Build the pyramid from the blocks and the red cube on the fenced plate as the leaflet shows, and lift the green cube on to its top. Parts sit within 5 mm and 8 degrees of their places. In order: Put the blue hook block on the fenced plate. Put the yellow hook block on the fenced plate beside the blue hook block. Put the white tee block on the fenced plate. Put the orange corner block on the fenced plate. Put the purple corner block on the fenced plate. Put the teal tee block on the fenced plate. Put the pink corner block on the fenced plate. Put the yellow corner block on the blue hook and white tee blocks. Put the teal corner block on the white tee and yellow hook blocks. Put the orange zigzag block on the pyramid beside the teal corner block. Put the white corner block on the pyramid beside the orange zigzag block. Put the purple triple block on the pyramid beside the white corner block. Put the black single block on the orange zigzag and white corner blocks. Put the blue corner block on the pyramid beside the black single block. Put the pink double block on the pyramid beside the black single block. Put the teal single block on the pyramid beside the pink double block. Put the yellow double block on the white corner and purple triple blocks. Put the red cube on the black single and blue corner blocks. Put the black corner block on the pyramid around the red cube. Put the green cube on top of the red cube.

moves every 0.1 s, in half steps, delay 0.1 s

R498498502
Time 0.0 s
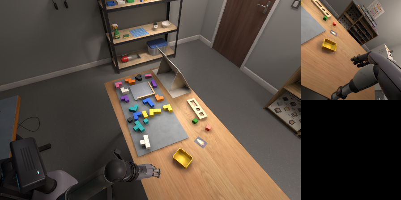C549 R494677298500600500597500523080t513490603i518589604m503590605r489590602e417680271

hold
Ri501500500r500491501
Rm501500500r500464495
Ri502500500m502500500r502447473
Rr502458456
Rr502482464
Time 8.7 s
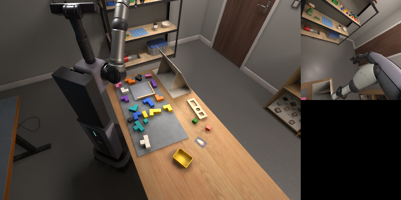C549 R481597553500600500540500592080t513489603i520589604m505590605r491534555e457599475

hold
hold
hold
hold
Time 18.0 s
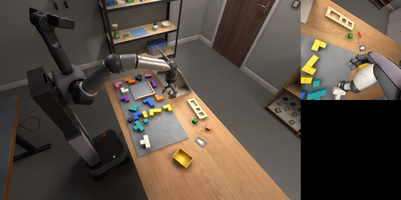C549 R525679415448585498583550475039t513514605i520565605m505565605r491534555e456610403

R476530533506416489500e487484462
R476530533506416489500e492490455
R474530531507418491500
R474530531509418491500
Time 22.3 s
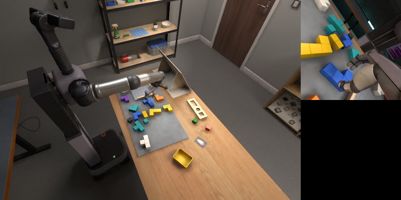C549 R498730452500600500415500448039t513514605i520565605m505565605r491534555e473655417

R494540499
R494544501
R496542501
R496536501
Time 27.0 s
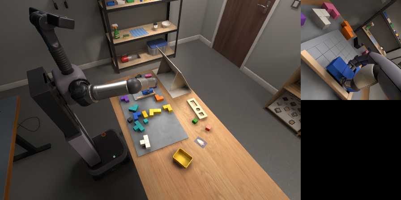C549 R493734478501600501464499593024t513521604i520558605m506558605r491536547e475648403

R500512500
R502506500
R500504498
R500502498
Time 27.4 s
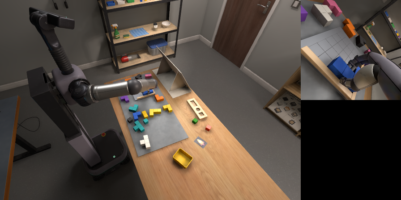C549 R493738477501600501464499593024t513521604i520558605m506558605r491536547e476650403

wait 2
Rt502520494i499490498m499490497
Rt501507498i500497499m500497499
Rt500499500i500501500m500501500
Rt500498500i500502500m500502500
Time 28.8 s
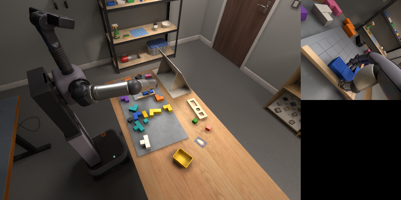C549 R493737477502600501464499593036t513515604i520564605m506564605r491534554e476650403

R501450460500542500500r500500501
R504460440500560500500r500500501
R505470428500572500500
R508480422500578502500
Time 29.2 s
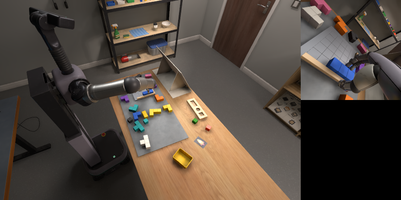C549 R494730470502600501488499599036t513515604i520564605m506564605r491534555e474641397

R508484420500582502500
R508488420500582502500
R509490418498582500500
R511494419498582500500
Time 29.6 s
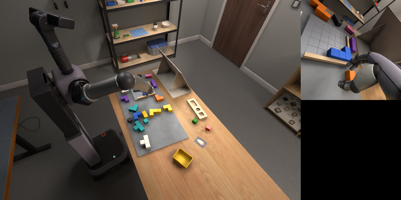C549 R496727457501600501535499594036t513515604i520564605m506564605r491534555e469628391

R511496419498580500500
R510500421500580500500
R508502420500580500500
R508506420500582500500
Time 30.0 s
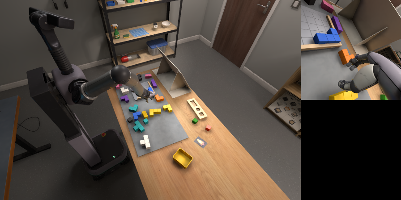C549 R498727443500600500574500567036t513515604i520564605m506564605r491534555e464619393

R508508422498580500500
R510510427498576500500
R509512433498570500500
R505512444500558500500
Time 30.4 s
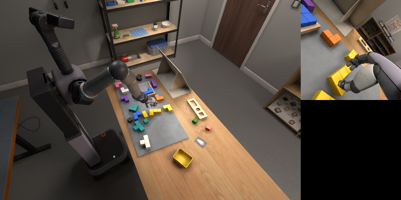C549 R500728430500600500596500527036t513515604i520564605m506564605r491534555e462616397

R503510458500544500500
hold
R499502490
hold
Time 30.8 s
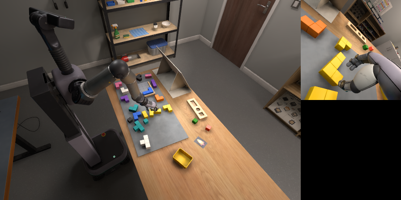C549 R501730423500600500600500503036t513515604i520564605m506564605r491534555e462617400

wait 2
R498510502
R496524499498502500500e515524496
R496538499e523536495
R498544500e527542495
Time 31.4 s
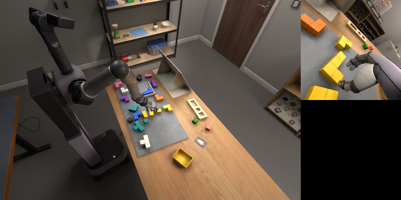C549 R501731423500600500600500503036t513515604i520564605m506564605r491534555e463618400

R498542502500500500500e524540499
R498536502
R498526502
R498514500
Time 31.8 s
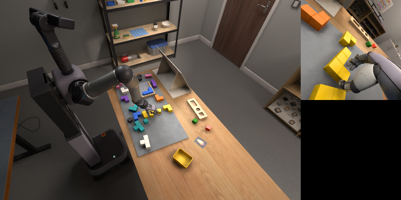C549 R501739422500600499600500502036t513515604i520564605m506564605r491534555e467625400

R498506502
R498502502
hold
hold
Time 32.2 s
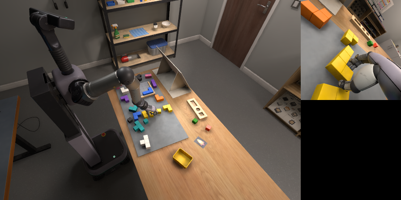C549 R501741422500600499600500502036t513515604i520564605m506564605r491534555e468627400

hold
Rt500508500i499491500m500491500
Rt500512500i499488500m500488500
Rt500511500i500488500m500487500
Rt500504499i500498499m499498499
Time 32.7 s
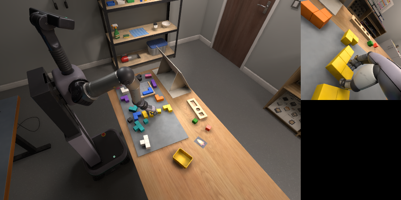C549 R501741423500600500600500502026t513519605i520558606m506558606r491534555e468627400

Rt501515495i499495497m499495496r500500498
Rt502526491i498491496m499491494
R498488500t503527490i498488496m499488494r500500497
R498468500i498486496m499486495
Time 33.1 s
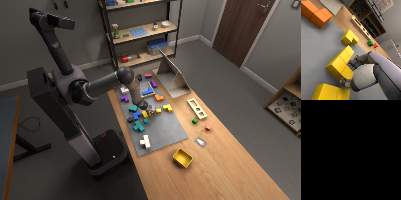C549 R501741423500600499600500502024t513521604i520557605m505558605r491534554e468627400

R495446507500492500500r500500498
R489428521500480500500r500500498
R483430538500460500500m500487495r500500498
R475444555500440500500
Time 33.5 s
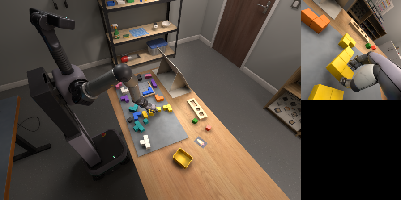C549 R500734424500600500600500506024t513521604i519557605m505557605r492534551e465620399

R469464569500424500500t502525491r500501498
R466478574500418500500
R466484578500416500500
R468486578500416500500r500501498
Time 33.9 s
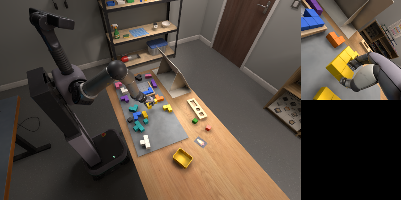C549 R496727434500600499590500544024t513521604i519557605m505557605r491535549e461615396

R466490578502416500500
R466492576502416500500
R466496576502416500500
R468498578500416500500
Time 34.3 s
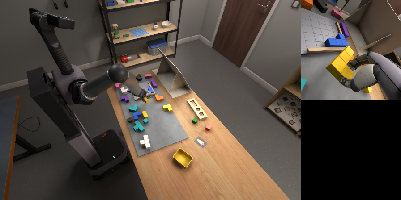C549 R490725447500600500558500581024t513521604i519557605m505557605r491535547e463618392

R468502578500416500500
R466506578500416500500
R466508574502418500500
R469510571502424502500
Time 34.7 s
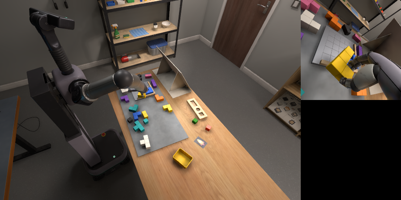C549 R485726460500600499513501599024t513521604i519557605m505557605r491536547e468626391

R474508561502434502500
R477508550502448500500
R483504534502464500500
R489502519
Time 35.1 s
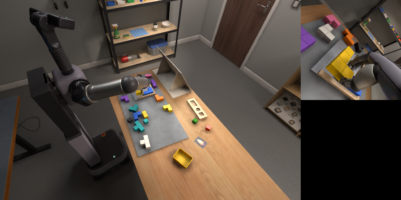C549 R480727469500600499475500597024t513521604i519557605m505557605r491536547e473637394

Rt501525491r500501500
hold
hold
R496504499499500504500e501502504
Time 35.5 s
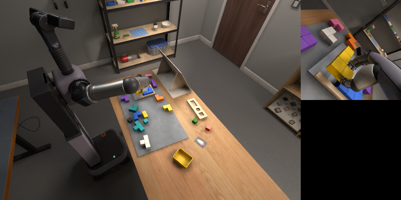C549 R479728473500600500464500593024t512521604i519557605m505557605r491536547e474639395

R496510499499500506500
R496522499
R498532502
R498540502
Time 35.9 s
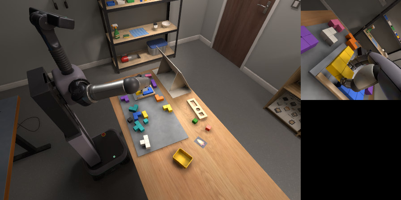C549 R479729472497600500464499593023t512521604i519557605m505557605r491536547e474641396

R498540502
R498532500
R496522499
R496510498
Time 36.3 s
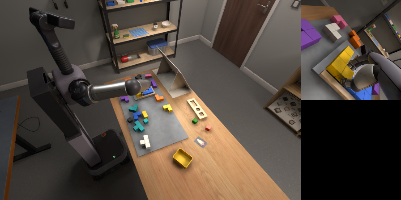C549 R479736473497600500464499593023t512521604i519557605m505557605r491536547e475645397

R498504498
R500502498
R500502498
hold
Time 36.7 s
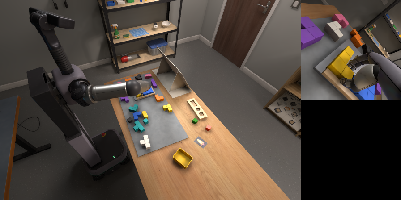C549 R479738472497600500464499593023t512521604i519557605m505557605r491536547e475647397

R498500500
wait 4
R496500501
R496500501500498500500
hold
hold
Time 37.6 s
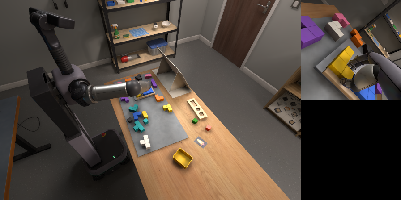C549 R479738472497600500464499593023t512521604i519557605m505557605r491536547e475647397

hold
Rt501513497i500493499m500493498
Rt499500500i500499500m500499500
Rt500499500i500501500m500501500
R498502500t500498500i500503500m500503500
Rt500497500i500504500m500504500
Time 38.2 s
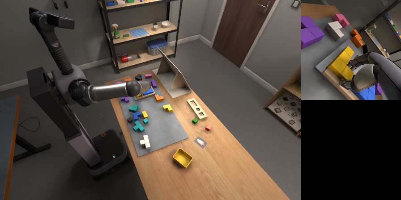C549 R479738472497600500464499593027t512518604i519559605m505559605r491536547e475647397

Rt500495500i500506500m500505500r500499502
Rt501495500i500503500r500498505
Rr500498506
Rr500499505
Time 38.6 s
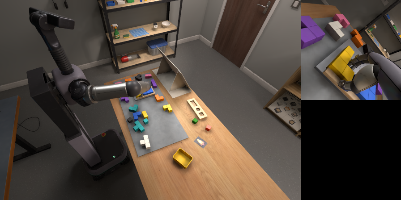C549 R479739472497600500463499593036t512515604i520564606m505563606r492535549e475647397

Rt500501500
R498488502r500500502
R498470500
R500454484500494500500
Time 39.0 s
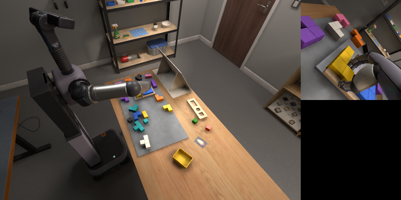C549 R479738472497600500463499593037t513514604i520564606m505564606r492534555e475647397

R502446456500482500500
R504452420500470500500
R506462390500458500500
R509472370500450500500
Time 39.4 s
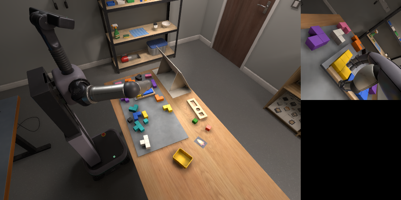C549 R480730464497600500454499589036t513515604i520564606m505564606r492534555e474643390

R510478362500446500500
R510482358500444498500
R510486358498444498500
R510490358498442500500
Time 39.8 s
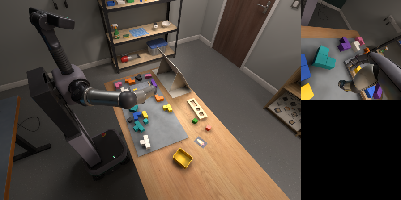C549 R482726440498600500429499570036t513515604i520563606m505564606r492534555e471643374

R510492358498442500500
R510496358498444500500
R511500356498444500500
R511502356498444500500
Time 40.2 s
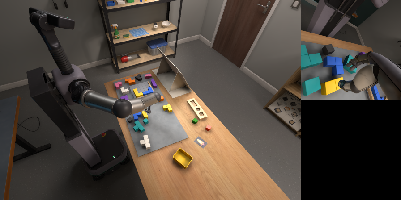C549 R484725417499600500410499544036t513515604i520563606m505564606r492534555e466645362

R511506356498444500500
R510508358500444500500
R510512358500444500500e464532451
R510514362498446500500e464540453
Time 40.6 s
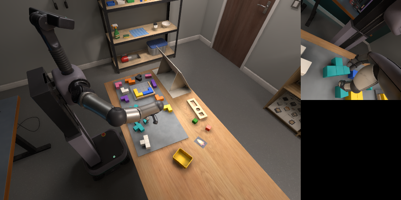C549 R486726392499600500401499513036t513515604i520563606m505564606r492534555e460648353

R511518372498448500500
R508516390498456500500
R507514414498466500500
R503508444498478500500
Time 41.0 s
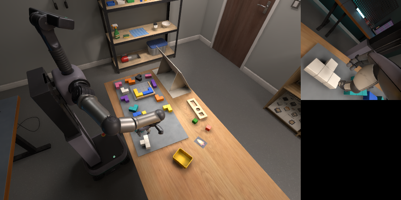C549 R488729372499600501401500484036t513515604i520563606m505564606r492534555e454655345

R502504470498488500500
hold
hold
hold
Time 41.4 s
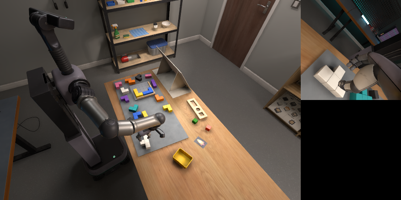C549 R489730366499600500403499477036t513515604i520563606m505564606r492534555e452657343

hold
hold
hold
R500498502
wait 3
R498504502500498498500t500492500i500509500m500508500
R498512502t500484500i500517500m500516500
R498522502
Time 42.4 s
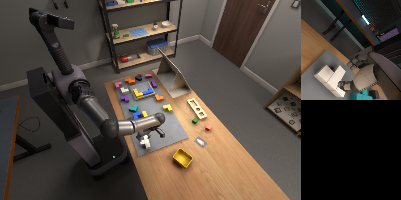C549 R489731366500600500403500477045t512511604i520568606m505568606r492534555e452657343

R498526502
R498532502
R498534502
R498534502
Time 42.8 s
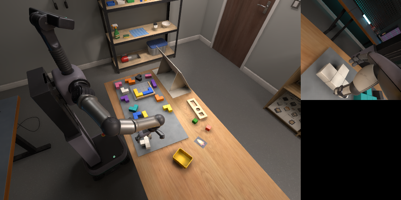C549 R489735366500600500403500476068t512499604i520580606m505580606r492534555e454656345

R500530500
R500522502
R500512502
hold
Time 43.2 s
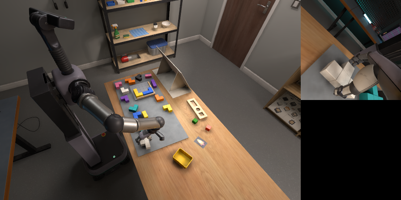C549 R489740366500600500403500476069t512499604i520580606m505580606r492534555e457655348

hold
hold
Rt500510500i500493500m500492500
Rt500513500i500489500m500488500
Rt500513500i500489500m500488500
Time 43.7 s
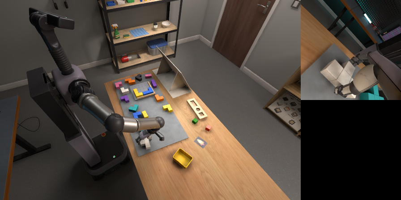C549 R489741366500600500403500476060t513504604i520576606m505576606r492534555e457655348

Rt500501500i500502500m500500499
Rt501512500i500498500m500496499r500500499
Rt501523498i499492500m500491498r500500497
Rt502529495i499487499m500486497
Ri499487499
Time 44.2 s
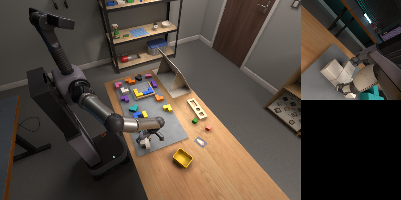C549 R489741366500600500403500476055t513507605i520574606m505574605r492534554e457655348

R498488500t501528495i499486499m500484497r500500498
R498470500r500500498
R498446514500504500500r500500498
R495430536500512500500
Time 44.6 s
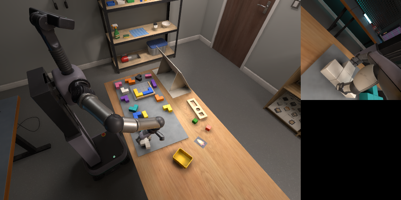C549 R489739366500600500403500476054t513507605i520574605m505574605r492534551e456655347

R495430570500522500500t502528495r500501498
R492444606500534500500
R493462634500544500500
R491474648500550502500r500501498
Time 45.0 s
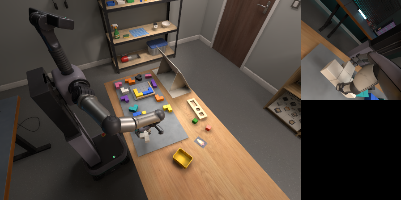C549 R488729375501600500401501487054t513507605i520574605m506574605r492535549e455653346

R490480654500552500500
R488482654500552500500
R488486654502552500500
R488488656502552500500
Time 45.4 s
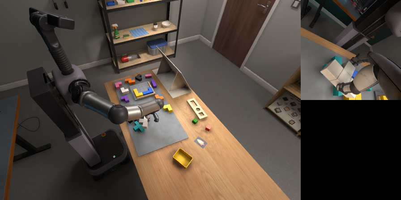C549 R487725400501600499401501516054t513507605i520574605m506574605r491536547e463646357

R490492656502552500500e534488567
R490494656502552500500
R490498654502552500500
R490500654502552498500
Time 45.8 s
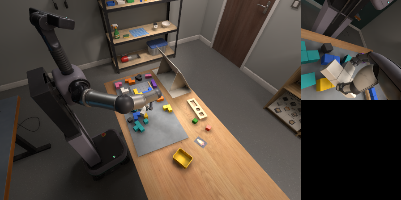C549 R485723426500600499410500544054t513507605i520574605m506574605r491536547e469643368

R490504656502552498500
R490506656502552498500
R490508656502552500500
R490508654502552498500
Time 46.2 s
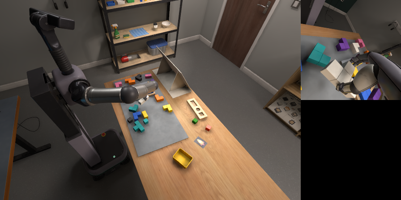C549 R483724451500600499427501568054t513507605i520574605m506574605r491536547e473641383

R489510650502552498500
R490510642502548498500
R490514624502542498500
R493514598502532498500
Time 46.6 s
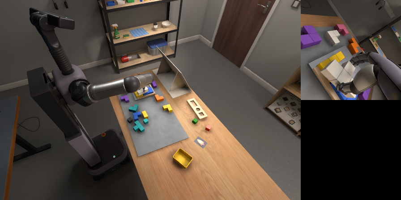C549 R482725474500600499447501585054t513507605i520574605m506574605r491536547e474641401

R493514566502522498500
hold
hold
hold
